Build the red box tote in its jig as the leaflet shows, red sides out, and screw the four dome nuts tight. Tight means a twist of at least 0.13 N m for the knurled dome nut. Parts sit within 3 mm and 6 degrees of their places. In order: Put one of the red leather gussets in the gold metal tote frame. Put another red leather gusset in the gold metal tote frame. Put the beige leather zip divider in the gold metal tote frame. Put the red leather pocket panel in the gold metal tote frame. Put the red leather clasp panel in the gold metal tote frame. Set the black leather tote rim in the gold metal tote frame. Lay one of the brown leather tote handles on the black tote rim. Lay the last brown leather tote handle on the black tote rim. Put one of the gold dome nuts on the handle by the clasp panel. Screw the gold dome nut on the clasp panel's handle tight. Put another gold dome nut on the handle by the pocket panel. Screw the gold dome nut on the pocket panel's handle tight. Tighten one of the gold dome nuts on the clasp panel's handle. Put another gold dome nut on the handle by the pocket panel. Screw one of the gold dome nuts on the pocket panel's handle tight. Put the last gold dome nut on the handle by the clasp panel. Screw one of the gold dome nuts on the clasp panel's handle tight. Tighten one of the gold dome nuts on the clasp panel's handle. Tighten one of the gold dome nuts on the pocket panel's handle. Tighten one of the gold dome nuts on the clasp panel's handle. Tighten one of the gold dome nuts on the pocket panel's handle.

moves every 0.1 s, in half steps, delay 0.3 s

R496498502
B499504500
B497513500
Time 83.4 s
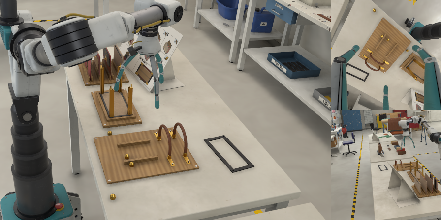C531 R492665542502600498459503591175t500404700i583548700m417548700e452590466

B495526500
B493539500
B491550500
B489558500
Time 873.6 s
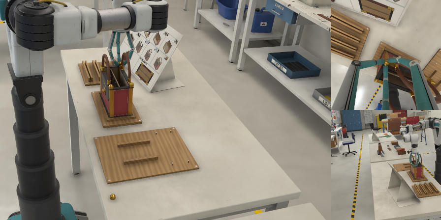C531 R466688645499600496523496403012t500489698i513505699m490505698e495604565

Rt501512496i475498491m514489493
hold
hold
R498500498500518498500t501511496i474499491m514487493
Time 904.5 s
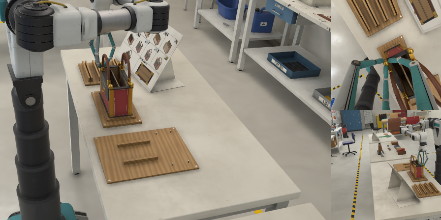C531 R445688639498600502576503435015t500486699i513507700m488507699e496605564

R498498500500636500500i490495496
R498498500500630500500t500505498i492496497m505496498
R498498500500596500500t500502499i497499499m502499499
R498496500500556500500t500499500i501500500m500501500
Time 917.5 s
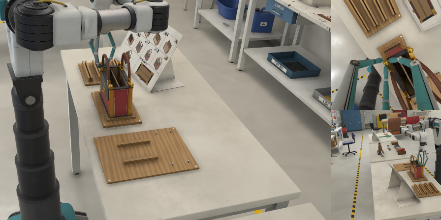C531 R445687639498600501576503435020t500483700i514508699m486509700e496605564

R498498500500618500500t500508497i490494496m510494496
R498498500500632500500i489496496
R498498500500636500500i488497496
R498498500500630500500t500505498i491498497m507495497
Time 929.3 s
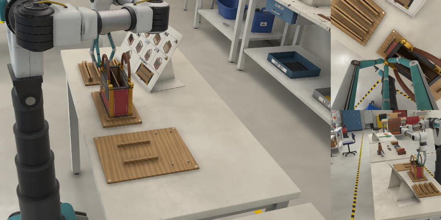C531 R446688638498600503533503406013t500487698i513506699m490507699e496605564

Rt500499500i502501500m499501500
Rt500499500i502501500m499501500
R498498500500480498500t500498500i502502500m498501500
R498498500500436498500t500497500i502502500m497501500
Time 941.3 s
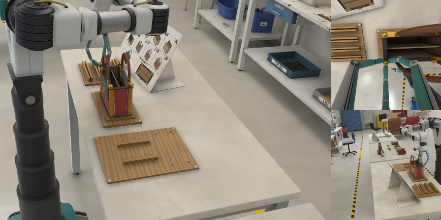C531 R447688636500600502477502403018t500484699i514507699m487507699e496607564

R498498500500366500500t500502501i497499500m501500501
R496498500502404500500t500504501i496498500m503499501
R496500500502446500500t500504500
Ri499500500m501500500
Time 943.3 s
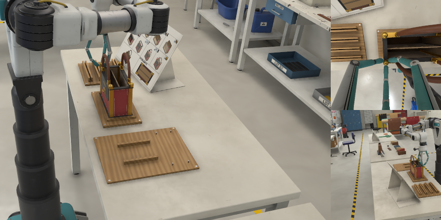C531 R447688636500600503477503403019t500484699i515508699m488508699e496606564

R496500500500366500500t500501501i498500501m501499501
R498500500498404500500t500503501i496498501m503498501
Ri496498500
Rt500505500i495497500m505497500
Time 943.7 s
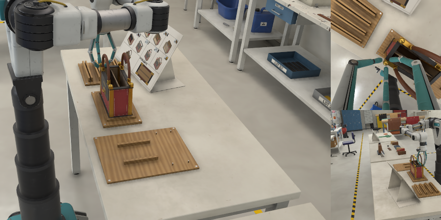C531 R446687638499600502544503410026t500481699i518509699m483510699e496605564

R498498500500502500500t500503499i495497498m506498498
R498498500502542500500t500507497i490494496m511495496
R498498500502584500500t500510496i486492494m516493494
R496498500500618500500t500506498i492496497m507496498
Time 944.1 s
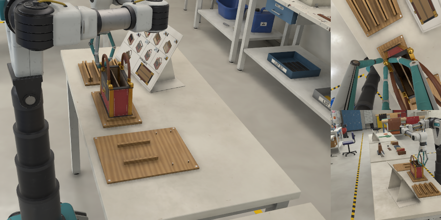C531 R445688639498600501577502436020t500484700i514508700m485508700e495604564

R496498500500632500500t500506498i490496496m507494497
R496498500500636500500i488496496m507493497
R496498500500630500500i490497497m506495497
R496498500500596500500t500502499i497499499m502499499
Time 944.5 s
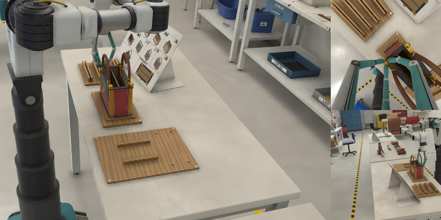C531 R446688638498600502550503413013t500487698i512505699m489507699e496605564

Rt500499500i501500500m500501500
R498498500500522500500t500499500i501501500m499501500
R498498500500500500500t500498500i501502500m498501500
R498498500500460500500t500498500i502502500m497502500
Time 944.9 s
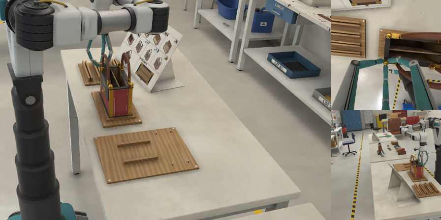C531 R447688637500600503481503402014t500487698i512505699m489506699e496606564

R498498500500416500500t500497500i503502500m497502500
R498498500500382498500i503502500m496502500
R498498500500366498500t500497500i502502500
R496498498500362500500t500498501i501502500m498501501
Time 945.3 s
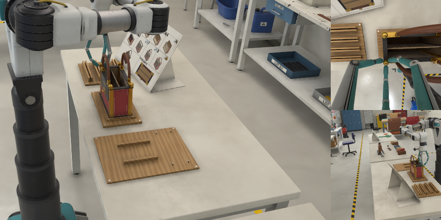C531 R447688636500600503477503403019t500484698i515507699m487508699e496606564

R496498498500366500500t500501501i497500500m501499501
R496498498500404500500t500503501i496499500m503498501
R498498500500446500500t500504500i496498500m505497500
Rt500505500i496498500m505497500
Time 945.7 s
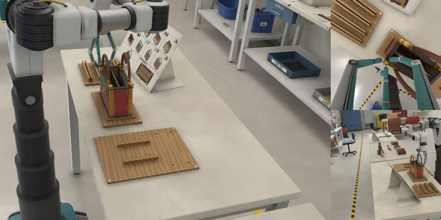C531 R446687638499600502544502410026t500481699i518509699m483510699e496605564

R498500502500502500500t500502499i498499499m503498499
R498500500500542500500t500505498i493496497m507496497
R498500500500586500500t500508497i488493495m511494495
R496498500500618500500t500506498i490494497m509495496
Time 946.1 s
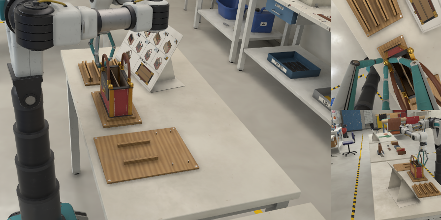C531 R445687639498600501577503436018t500485699i514508700m488507700e496604564

R498498500500632500500t500506498m507495497
R498498500500636500500i491496497
R498498500500630500500t500507498i489495496m508494497
R498498500500596500500t500509497i488494495m510493496
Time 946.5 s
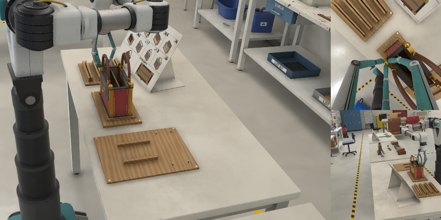C531 R446688638498600502550503413013t500487698i512507698m490506698e496605564

Ri487494495m511493496
hold
Ri488494496
Rt500508498i491495497m509495497
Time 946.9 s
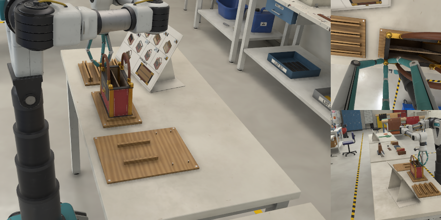C531 R447688637500600503482503402013t500487698i512507699m490505698e496605564

Rt500506498i492495497m507496497
Rt500503499i496498499m504498499
R498498500500502500500t500500499i499500500m501500500
Rt500499500i501501500m499500500
Rt500499500m499501500
R496498500500478500500t500498500i502501499m498501499
R496498500500436498500t500497500i502501500m498501500
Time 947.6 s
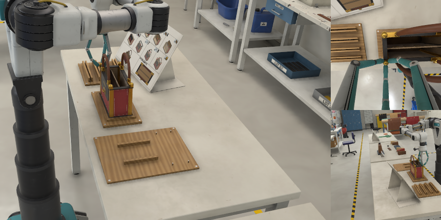C531 R447688636500600503473503404014t500486698i512507699m489506699e496606564

R496498500500396498500t500497500i502502500m498501500
R498498500500372500500i502501501m496503501
R498500500500364500500t500498501i502501501
R498500498500362500500i502501501
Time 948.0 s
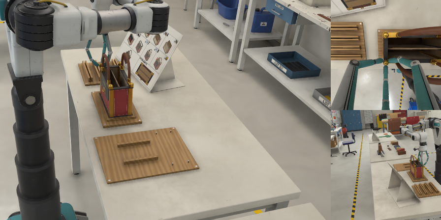C531 R447688637500600503483503402019t500483698i514508698m487507699e496605564

R498500498500384500500t500503501i496498500m504498500
R498498498500426500500
R498498500t500505500i496497500
Rt500502499i498498499m502499499
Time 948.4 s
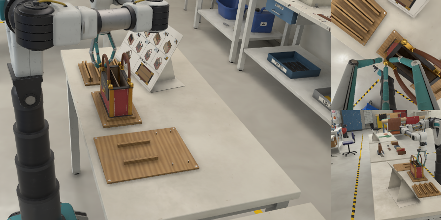C531 R446688639498600502553503415026t500480699i516510699m483509699e496604564

R496498500500522500500t500505498i493495497m506496497
R496498500500564500500t500509496i488493495m511493495
R496498500500602500500t500505498i493495497m506496498
R496498502500626500500t500505499i491495497m507496498
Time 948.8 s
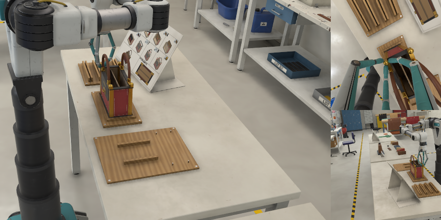C531 R445688639497600501577503436016t500485699i513508700m488507699e496604564

R498498502500634500500t500506498i490495496m507495497
R498498500500638500500i489495496m508494497
R498498500500614500500t500508497i487494495m509493496
R498498500500574500500t500509497i486493495m511492495
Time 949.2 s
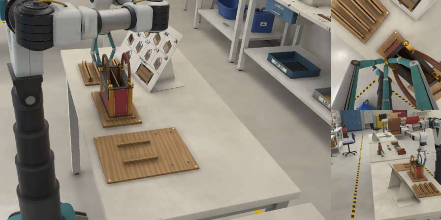C531 R446688638498600502542503409014t500486698i512507699m490507698e496604564

Rt500508498i489494496m510494497
Rt500506498i491495497m507495497
hold
hold
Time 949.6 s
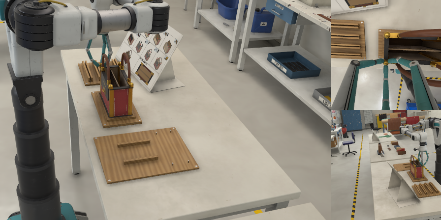C531 R447688636500600503478503403013t500487698i511507699m490506698e496605564

Rt500505499i493496498m506497498
R498498500500502500500t500502499i498499499m502499499
Rt500499500i501500500m499500500
R498498500500496500500t500499500i501501500m499500500
R496498500500458498500t500498500i502501500m499501500
R496498500500416498500t500497500i502501500m498501500e500504500
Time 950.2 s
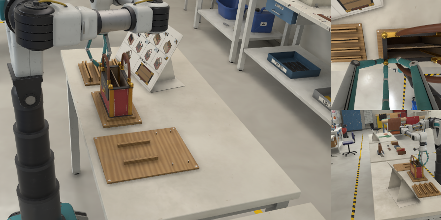C531 R447688636500600503473503404014t500486699i512507699m489506698e496605564

R496498500500380498500t500497500i503501500m497502500
R498500500498366500500i503502500m496502500
R498498500498362500500t500498500
R498498500500368500500t500501501i498499501m501500501
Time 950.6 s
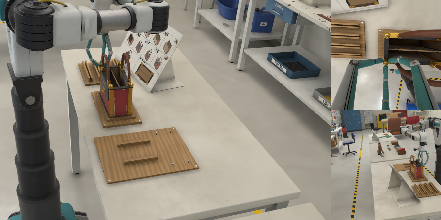C531 R447688637500600503490503401019t500484699i514508699m487507699e496605564

R496498500500404500500t500503501m503499501
Ri496498501
Rt500505500i496497500m504498500
R498498500500502500500t500504499i495497498m504497499
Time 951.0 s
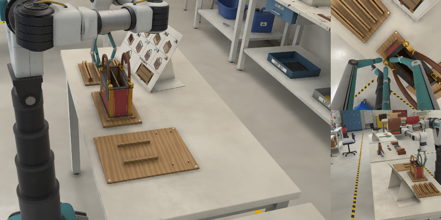C531 R446688639498600502560502420025t500481699i516510699m484509699e496605564

R498498500500542500500t500507498i490494496m509494497
R498498500500584500500t500507497i488493495m510494496
R496498500500618500500
R496498500500632500500i488495496
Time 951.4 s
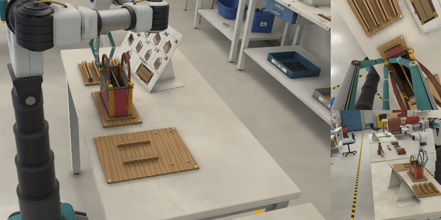C531 R445688639498600501577502436016t500486699i513508700m488507700e496605564

R496498500500636500500i488496496
R498498500500630500500t500508498i486495495m510494496
R498498500500596500500t500509497i484494494m512493495
Rt500508498i486495495m510494496
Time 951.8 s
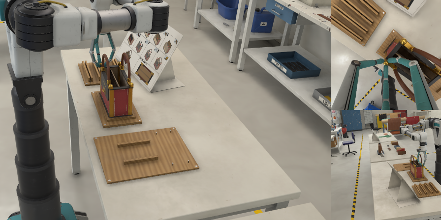C531 R446688638499600502533503406013t500487699i512506699m489506699e496605564

Rt500506498i488497496m508495497
hold
hold
R496498498
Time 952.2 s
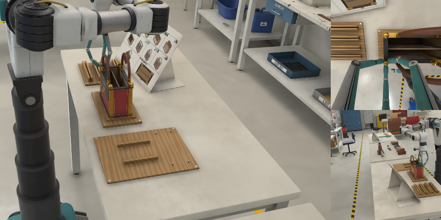C531 R447688637500600503475503403013t500487699i512506699m489506699e496606564

hold
Rt500503499i494498498m505497498
R496498500500502500500t500501500i499500500m500501500
Rt500499500i501501500m499501500
R498498500t500499500i501501500m498501500
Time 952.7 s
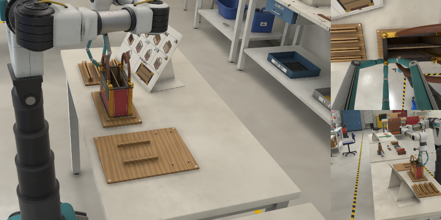C531 R447688636500600503473503404013t500487699i512506699m489506699e496606564

R498498500500478500500t500498500i501502500m498501500
R498498500500436498500t500497500i502502500m497501500
R498498500500396498500t500495500i504503500m496502500
R498498500500372500500m496502500
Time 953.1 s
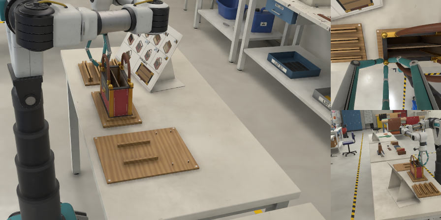C531 R447688636500600503472503404017t500485699i514507700m488507699e496606564

R498500500500364500500
R498500500500362500500
R498500500500384500500t500504501i495498500m504498501
R496498500500426500500
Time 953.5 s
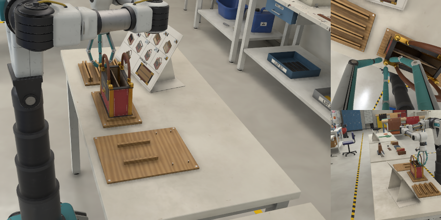C531 R446687638499600502526502404027t500480699i518510700m483509699e496605564

Rt500504500i495498500m504498500
R498498500t500502499i498499499m503499499
R498500500500522500500t500506498i493495497m509496497
R498500500500564500500t500510497i487492495m514493495
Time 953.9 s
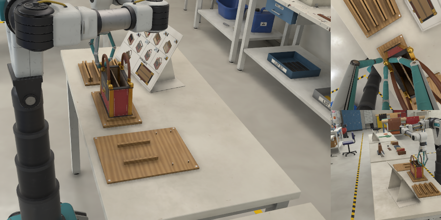C531 R445688639498600501576503435020t500483700i514508700m485508700e496604564

R498500500500604500500t500512496i484491494m515492494
R498498500500626500500t500506498i489495496m509494496
R498498500500634500500t500506498m508494497
R498498500500636500500t500507498i489494496
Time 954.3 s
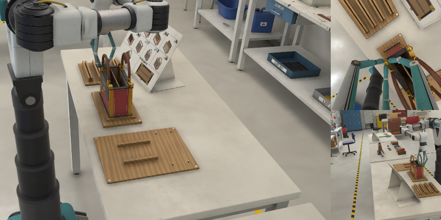C531 R445688639498600502564503423013t500487699i512507699m490506699e496604564

R498498500500614500500t500509497i487494495m510493496
R498498500500574500500t500510497i486493495m512493495
Rt500509497i488494496m511494496
Rt500507498i491495497m508495497
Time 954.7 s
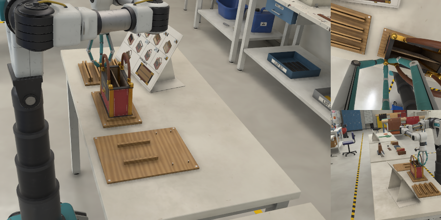C531 R447688637499600503496503400013t500487699i512507699m490506699e496605564

hold
hold
Rt500505498i493496497m506496497
R496498500500502498500t500502499i497499499m502499499
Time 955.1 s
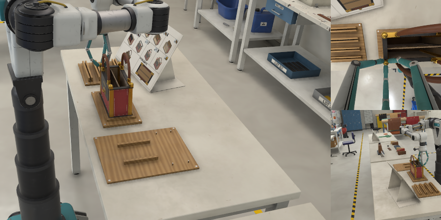C531 R447688636500600503473503404013t500487699i512507699m490506699e496606564

Rt500499500i501500500m499500500
R496498500500496500500t500499500i501501500m499501500
R498498500500458500500t500498500i501501500m498501500
R498498500500416500500t500498500i502501500m498501500
R498498500500382500500t500496500i503502500m497502500
R496498500500366500500m496502500
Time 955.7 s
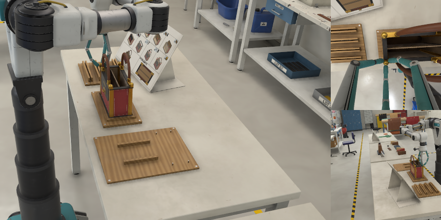C531 R447688636501600503473503404016t500486699i514507699m488507699e496605564

R496498498500362500500
R498498498500366500500t500501501i498499500m501499501
R498498500500404498500t500503501i496498500m503499501
R500500500500446498500
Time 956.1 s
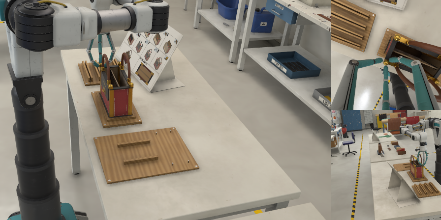C531 R446688638499600503526503403023t500482699i516509699m485508699e496605564

Rt500505500i496498500m504498500
R498500500500502500500t500503499i497498499m504497499
R498498500500542500500t500507498i492495497m509495497
R496498500500586500500t500508497i490494496m510494496
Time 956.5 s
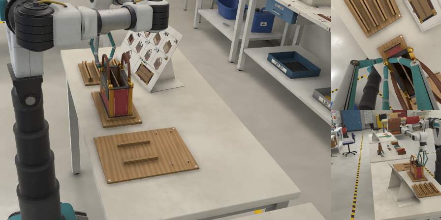C531 R445687639498600502576503435019t500484700i514508699m486508700e496604564

R496498500500618500500
R496498500500632500500
R498498500500636500500i489496496m508493496
R498498500500630500500t500508497i488496496m509492496
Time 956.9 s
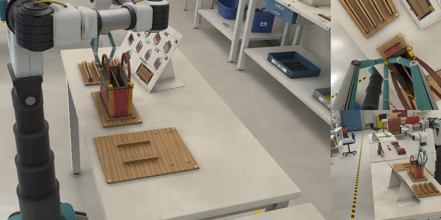C531 R445688639498600502564503423014t500487699i512506699m490507699e496604564

R498498500500596500500t500509496i487495495m510491495
Rt500510496i486495495m511490495
Rm512490495
hold
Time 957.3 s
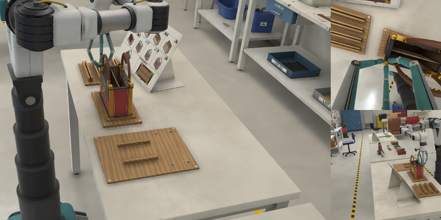C531 R447688637500600503496503400013t500487699i512506699m490507699e496605564

Ri487494495m513490494
hold
hold
hold
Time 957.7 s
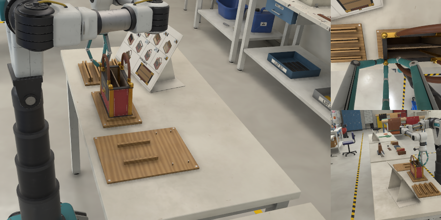C531 R447688636500600503473503404013t500487698i511506698m489506699e496605564

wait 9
Rt500510497m512489494
hold
hold
hold
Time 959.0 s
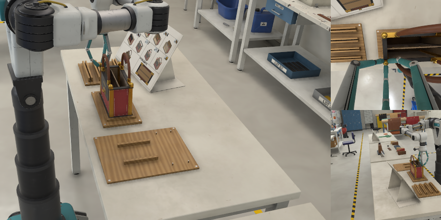C531 R447688636500600503473503404013t500487698i511506698m490506699e496605564

Rt500508497i489495496m510492495
Rt500505499i494496498m507496498
R498498500500502500500t500501500i499499500m501500500
Rt500499500i501500500m500501500
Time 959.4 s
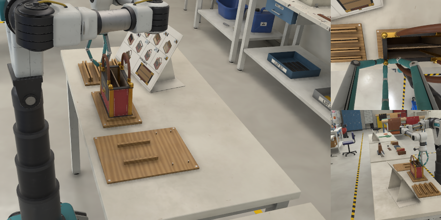C531 R447688636500600503473503404013t500487698i510508698m489504699e496605564

Rt500499500i502500500m499501500
R496498500500486500500t500498500i502501500m499501500
R496498500500446500500t500498500i502501500m498501500
R496498500500404500500t500497500i502501500m498502500
R498498500500376500500i503501500m496503500
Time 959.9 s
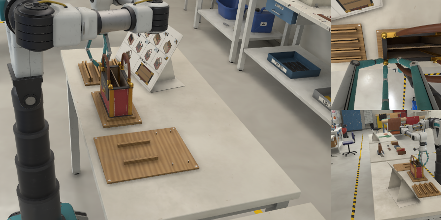C531 R447688636500600503472503404016t500485699i512508699m487506699e496605564

R498500500500364500500t500498500i503501500m497503500
R498500500500360500500t500498500
R498500500500376500500t500503500i497498500m504499500
R498498500500416500500
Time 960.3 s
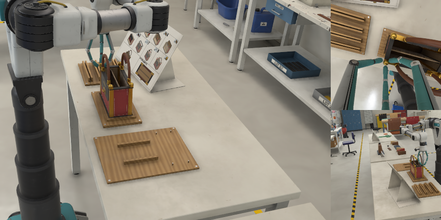C531 R447688637499600503513503401022t500482699i514509699m485508699e496605564

hold
Rt500503501i497498501m504498500
R498498500500514498500t500500501i499499500m503499499
R498498500500556498500t500504498i494496497m508497497
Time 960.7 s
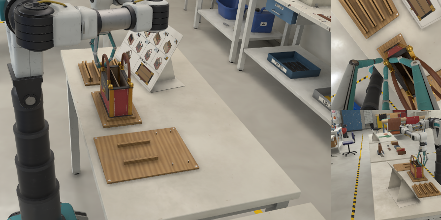C531 R445688639497600501573503432020t500484699i514508699m486508699e496604564

R496500500500596500500t500507497i489493495m513494495
R496500500500624500500t500505498i493496497m507496497
R496498500500634500500i491497497m507495497
R498498500500636500500t500505498i489498496m507494497e500516498
